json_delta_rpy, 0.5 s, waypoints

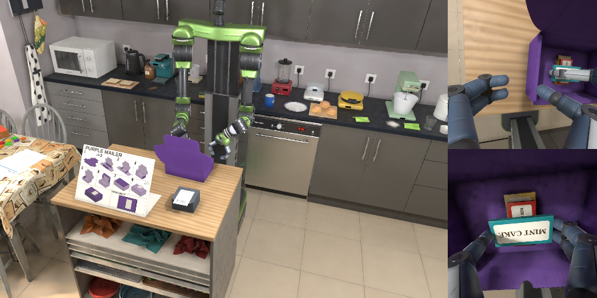R 529 -14 41, 0 0 -100, -5 -100 0, 95, tips 0 -57 146, 12 55 146, -12 55 146. L 515 152 125, 33 -18 -93, -6 -98 17, 40, tips 0 29 129, 12 -28 131, -12 -28 130. Base. Camera 2192 637 1249, -82 -22 -52, -28 96 4

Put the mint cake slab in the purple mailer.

{"right": {"position": {"x": 0.0, "y": -0.2, "z": -0.8}, "rotation": {"roll": 0.0, "pitch": -0.1, "yaw": 0.0}, "grip": 0.82, "thumb": {"thumb_x": 0.0, "thumb_y": -5.2, "thumb_z": -0.2}, "index": {"index_x": 0.0, "index_y": 4.8, "index_z": 0.3}, "middle": {"middle_x": 0.0, "middle_y": 4.7, "middle_z": 0.3}}, "left": {"thumb": {"thumb_x": 0.0, "thumb_y": -0.2, "thumb_z": -0.1}, "index": {"index_x": 0.0, "index_y": -0.5, "index_z": 0.0}, "middle": {"middle_x": 0.0, "middle_y": -0.3, "middle_z": 0.1}}, "base": {"forward": 0.0, "left": 0.1, "turn_left": 0.0}}
